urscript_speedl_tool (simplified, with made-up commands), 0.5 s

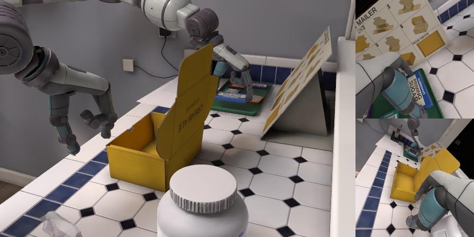R -168 308 607, 6 100 6, 70 -8 71, 31, tips 21 22 154, 22 93 154, 9 54 93. L 184 415 1137, 1 100 0, -94 1 35, 69, tips 21 4 153, 21 -116 155, 9 -56 79. Base. Camera 474, 0 41 91, 100 0 0

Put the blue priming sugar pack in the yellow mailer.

right: speedl(in_tool([0.000, 0.000, 0.000, 0.00, 0.00, 0.00]), a=5)
right: rq_move(189)
right: set_thumb([0.000, 0.000, 0.000])
right: set_index([0.000, 0.000, 0.000])
right: set_middle([0.000, 0.000, 0.000])
left: speedl(in_tool([0.073, 0.040, -0.116, -0.01, 0.01, 0.82]), a=5)
left: rq_move(139)
left: set_thumb([0.000, 0.000, 0.000])
left: set_index([0.000, 0.000, 0.000])
left: set_middle([0.000, 0.000, 0.000])
set_base([0.000, 0.000, 0.000])
